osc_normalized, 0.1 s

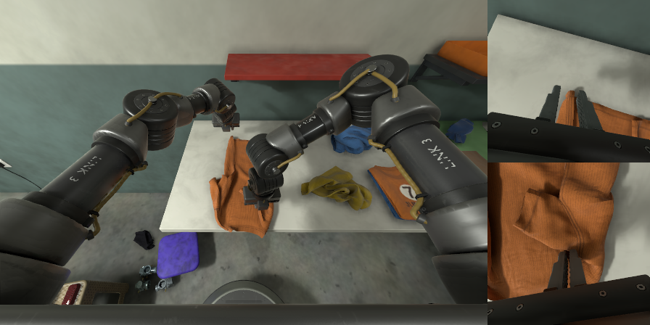R 428 -55 820, 15 1 -99, 10 -99 0, 6. L 795 72 883, 57 0 -82, 1 -100 0, 28. Base. Head 0 49. Camera 128 0 1392, 66 0 -75, 0 -100 0

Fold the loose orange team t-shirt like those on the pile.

[-0.002, -0.007, -0.003, 0.000, 0.000, 0.000, 0.99, 0.000, 0.000, 0.000, 0.000, 0.000, 0.000, 0.49, 0.000, 0.000, 0.000, 0.000, 0.000]
